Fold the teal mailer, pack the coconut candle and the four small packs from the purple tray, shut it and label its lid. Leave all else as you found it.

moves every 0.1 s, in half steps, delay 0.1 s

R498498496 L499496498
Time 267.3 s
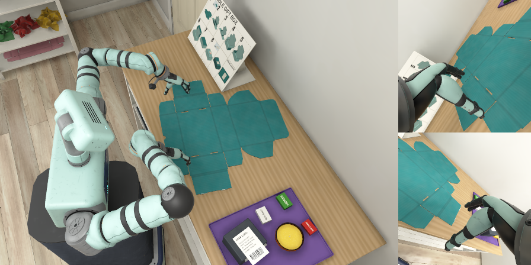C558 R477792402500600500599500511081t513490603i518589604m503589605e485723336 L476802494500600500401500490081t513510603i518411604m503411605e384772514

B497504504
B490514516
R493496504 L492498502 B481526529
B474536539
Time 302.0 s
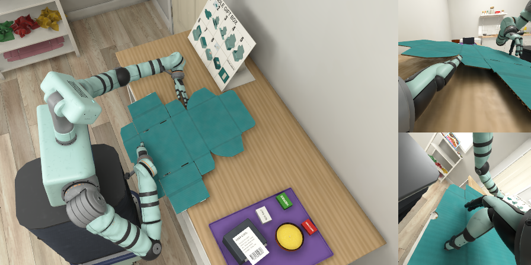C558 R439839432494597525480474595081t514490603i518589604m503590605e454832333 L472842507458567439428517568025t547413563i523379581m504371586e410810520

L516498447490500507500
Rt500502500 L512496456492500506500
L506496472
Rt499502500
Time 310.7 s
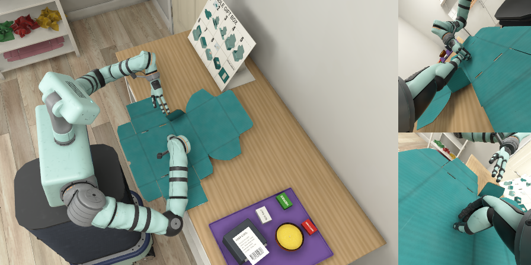C558 R471836442493600498480500598013t517525605i518550606m503550605e475812350 L450823494511598483454520586024t547413562i522382584m504371586e371821524

R513518507t492504500 L411522469478502491500e401544449
Rt492504499 L419534454478504491500e409548434
Rt490506499 L427540445479506490500e417546423
Rt490506498 L453528459487506496500e445530445
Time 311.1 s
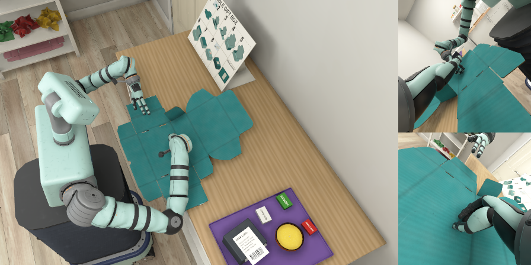C558 R472836443493600498480500598012t517525606i518550605m504550605e476811352 L431829487519592466458539582024t547413562i522381584m504371586e350831510

Rt489506498 L482510482e480510479
Rt489506498m500507503 L499502498498502501500i500500499e496500497
L503500501
Rt493504498m499507503
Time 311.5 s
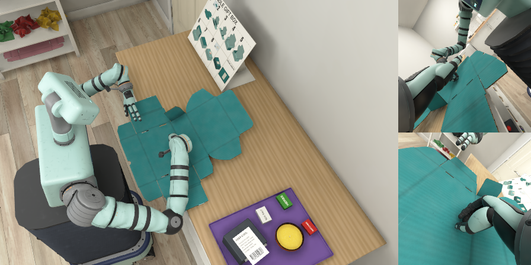C558 R472836443493600499480500598009t512528605i518550605m504549605e475811352 L426831483520590462460543581024t547413562i522382585m504371586e348832507

Li501497496
Rm499508503
hold
Rt497501499i500501500 L503498501i500497496
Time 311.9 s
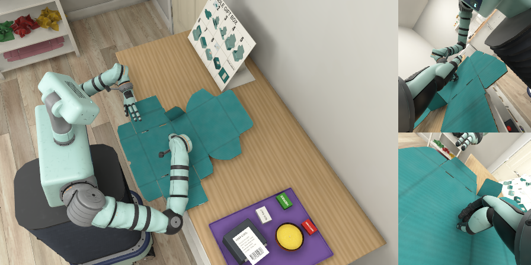C558 R472837443493600499480500598006t509531603i518549605m503549604e475812351 L426831483520590462460543581024t547413562i522382585m504371586e348832507

Rm499509504
Rt499500500
hold
Rt500499501i499502501m499510505
R505516502t501498501 L503500501
R507516505t502498502 L504500507 B498498500
R506516513t502498501m499511504 L504498513 B496494500
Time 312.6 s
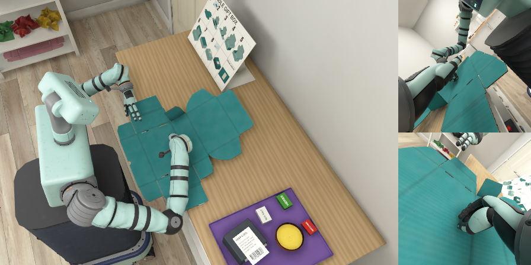C558 R473837444493600499480500598007t511530604i517550605m503549605e475812352 L427831483520590462460543581024t547413562i522382584m504371586e348832507

R504516518t501498501i500502500m499511505 L504496518 B495491499
R504516518t501498500m499511504 L504496518 B495490499
R504516518t502497501 L504498521 B495491499
R505516515i501500500m500511505 L502498517500498500500 B495492499
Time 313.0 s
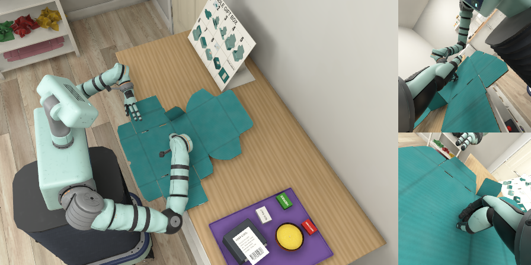C558 R473837443493600499480500598007t511531604i517551605m503550605e474811352 L427831483520590462460543581024t547413562i522382584m504371586e348831505

R504516512t502496501 L502498513 B496494500
Rt503495501i501499500
Ri500499500
Rt502495501
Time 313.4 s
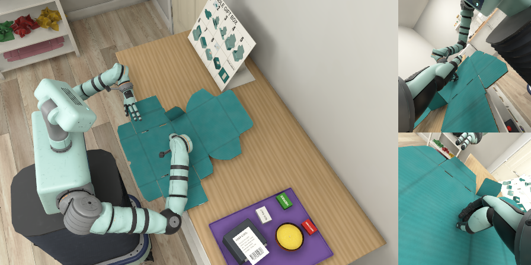C558 R473836443494600499480499598008t512530604i518551605m504550605e474811351 L427831483520590462460543581024t547413562i522382584m504371586e347830504

Rm499511505
hold
Rm499512505
Rt502495501
Li500500499
Rm499513505
hold
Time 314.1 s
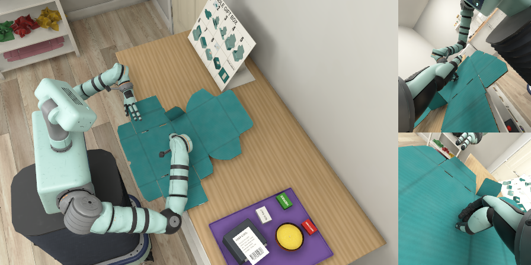C558 R473837443494600499480499598009t513529604i518550605m504549605e474811351 L427831483520590462459543581024t547413562i522383585m504371586e347830504

R501498497500500500500 L495502494i501497496
L464520469491502496500
Rt500500501 L433538442482504491500
Rt499503500m499508503 L418548429479506490500i500497496e420524395
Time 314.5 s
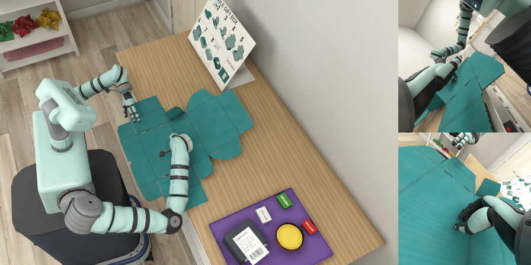C558 R473836444494600499480499598015t514525605i518550605m503554607e474810351 L422835479522588458461547579024t547413562i522382585m504371586e338833495

Rm499507503 L417550428480506492500e427514389
R497504499t499503499m500506502 L422552429480506492500e435502392
Rm500505501 L432558436480506492500e448496401
Rm500504501 L459564454484502495500
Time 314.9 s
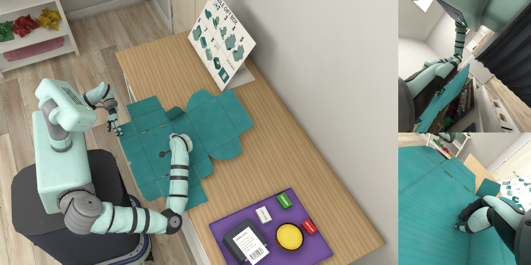C558 R473836443494600499480499598012t513528605i518550605m503555608e474810351 L404846463526579444468561572024t547413562i522382585m504371586e323834471

Rm500503501 L488566472489500496500
Rm501502501 L508562485495500498500
Rm501501501 L521552494497498499500
Rm501501501 L538522508e539524503
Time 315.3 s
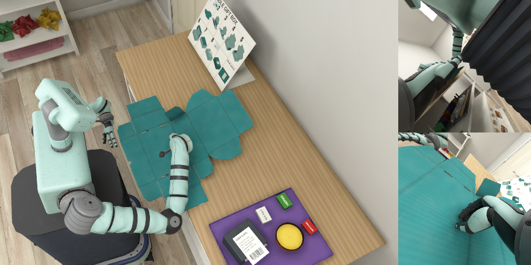C558 R473836443494600499480499598011t513529604i518550605m503554607e474810351 L403860458529573438469568567024t547413562i522382584m504371586e326838463

Rm500500501 L547488519503496501500
R490502494m500499500 L531456518510490506500
R485502487 L509432513515488508500
R483504484m500499500 L504422513521492510500e493490535
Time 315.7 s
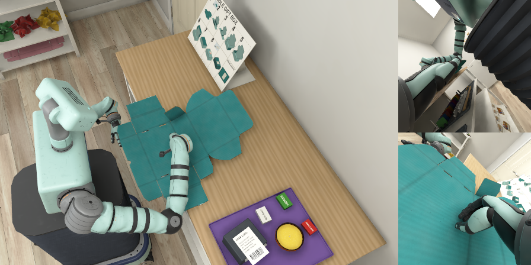C558 R472836443494600500480499598010t513529604i518550605m503553606e474810350 L410856461529577443464564568024t547413562i522382584m504371586e329839467

R483506484m500499500 L513424518521498512500m500499499e508492561
R484510486 L525430523521500512500e524492584
R483514484t503497501m500498499 L536436527521500512500m497499498e539488597
R482518482t504497501 L547446530520498513500m496496495e556486602
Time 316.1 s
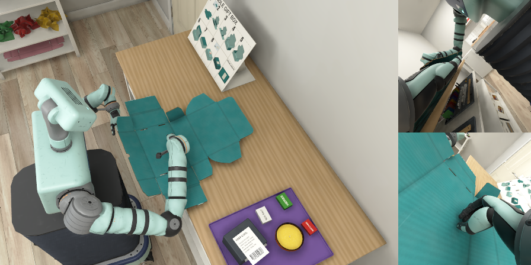C558 R470834441494600500481499598008t510530604i517550605m503552606e474810348 L414841467523588459459548578023t547413562i522382584m508373588e334837484

R482518482 L556456532520498513500m496496494e568482600
Rt506497502 L564470533521498514500m495497496e579478590
R495516494t506496502i501501501 L565486537523498515500m492497496e581474578
R501508497 L562504534529498517500m491497496
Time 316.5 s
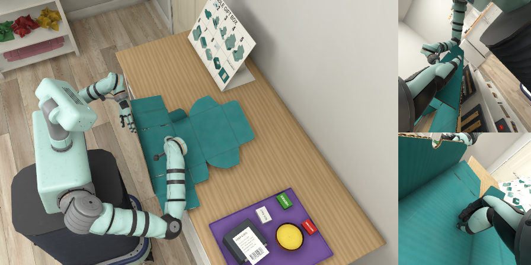C558 R468836439494600499480499598008t513529604i518550605m503550605e474812346 L426834474514596474455529584023t547413562i522381584m508373587e350832504

R502500499 L551512530530498516500i500500499m493497497
R500500500t501498500 L529508517521498510500m495497497
Rt500499500 L503498501505498502500m497498497
L474486484487498491500i500497496m498499499
